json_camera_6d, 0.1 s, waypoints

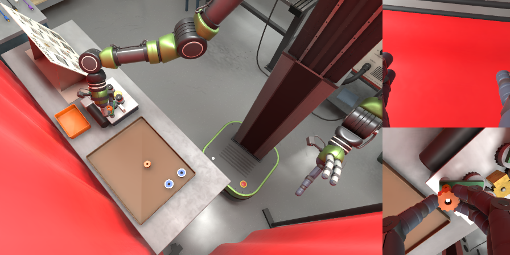R -347 -80 1000, -7 37 93, -12 -93 36, 15, tips 0 -17 144, 12 15 146, -12 17 146. L 339 160 662, -66 62 -42, -11 47 87, 126, tips 0 75 145, 12 -74 147, -12 -74 147. Base. Camera 1857, 7 -43 -90
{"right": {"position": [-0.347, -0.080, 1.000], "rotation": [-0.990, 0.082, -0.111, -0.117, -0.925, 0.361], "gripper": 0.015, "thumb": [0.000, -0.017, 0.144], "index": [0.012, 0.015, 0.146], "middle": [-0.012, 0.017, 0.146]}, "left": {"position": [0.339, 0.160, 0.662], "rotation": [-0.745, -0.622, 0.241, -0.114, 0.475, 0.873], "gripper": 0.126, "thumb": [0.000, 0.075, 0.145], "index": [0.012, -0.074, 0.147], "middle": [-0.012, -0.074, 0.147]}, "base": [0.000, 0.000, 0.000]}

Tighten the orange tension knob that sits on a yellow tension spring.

{"right": {"position": [-0.348, -0.080, 0.999], "rotation": [-0.950, -0.302, 0.079, 0.310, -0.877, 0.368], "gripper": 0.001, "thumb": [0.000, 0.008, 0.133], "index": [0.012, -0.004, 0.138], "middle": [-0.012, -0.005, 0.137]}, "left": {"position": [0.340, 0.160, 0.662], "rotation": [-0.744, -0.623, 0.241, -0.110, 0.470, 0.876], "gripper": 0.126, "thumb": [0.000, 0.075, 0.145], "index": [0.012, -0.074, 0.147], "middle": [-0.012, -0.074, 0.147]}, "base": [0.000, 0.000, 0.000]}
